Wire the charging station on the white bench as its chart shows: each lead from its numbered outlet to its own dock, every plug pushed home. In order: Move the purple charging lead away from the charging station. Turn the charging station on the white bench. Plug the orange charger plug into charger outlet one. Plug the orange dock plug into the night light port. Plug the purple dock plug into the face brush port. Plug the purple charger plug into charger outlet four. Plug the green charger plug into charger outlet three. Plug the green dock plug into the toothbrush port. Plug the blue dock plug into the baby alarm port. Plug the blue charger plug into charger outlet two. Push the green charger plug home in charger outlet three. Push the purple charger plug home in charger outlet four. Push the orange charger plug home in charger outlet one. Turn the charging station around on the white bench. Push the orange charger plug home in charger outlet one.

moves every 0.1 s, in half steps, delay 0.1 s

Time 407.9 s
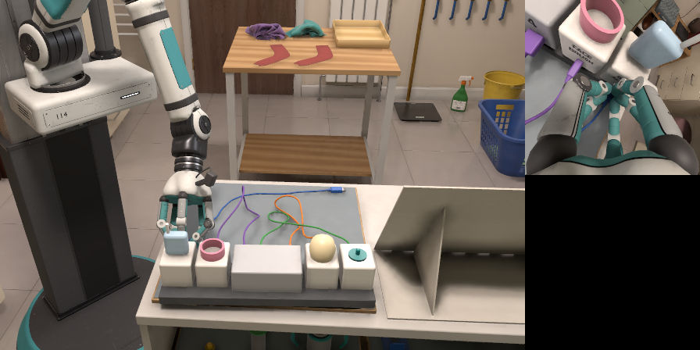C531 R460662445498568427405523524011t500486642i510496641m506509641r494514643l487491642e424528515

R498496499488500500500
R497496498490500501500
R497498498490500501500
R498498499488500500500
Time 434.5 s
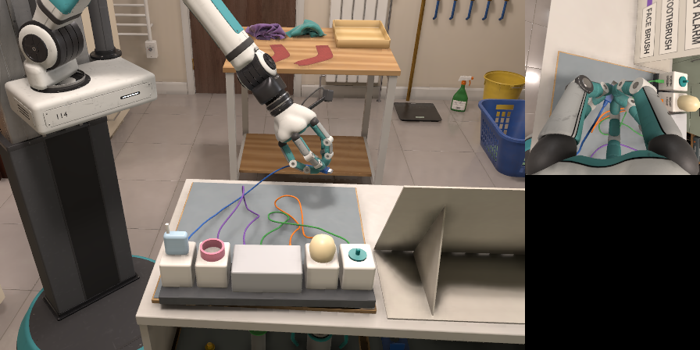C531 R532642489557575467432521430011t500488642i509497641m505509642r493517643l486490643e427524532

R448498420495572492500
R448500420494574494500
R448506420497572498500
R448514423498568499500
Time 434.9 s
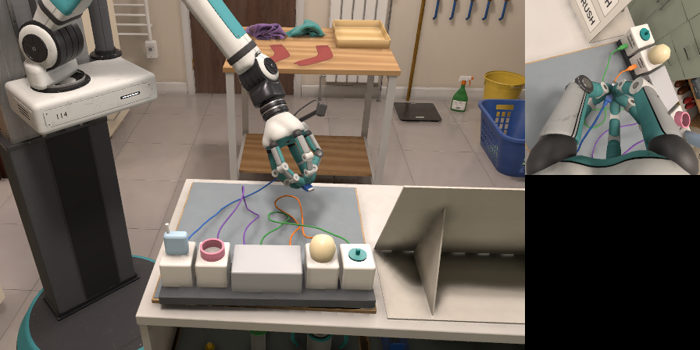C531 R521642471535571440406523474011t500488642i509497641m505509642r493517643l486490643e429525532

R452524425500560500500
R454536428501552503500
R460544439501540503500
R467546450501528503500
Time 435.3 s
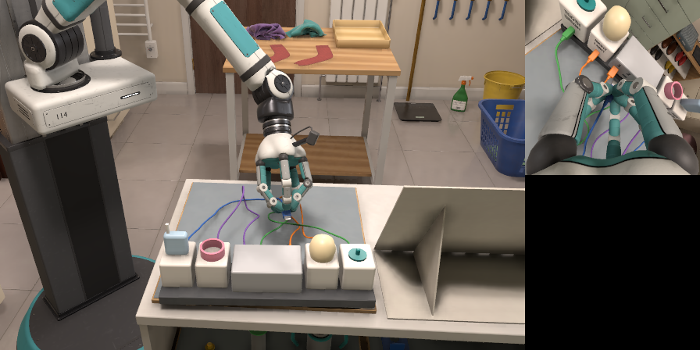C531 R510649455507572431404523514011t500488642i509497641m505509642r493517643l486490643e435533526

R478540463501518503500
R488536474499510502500
R494530483500504500500
R494524490
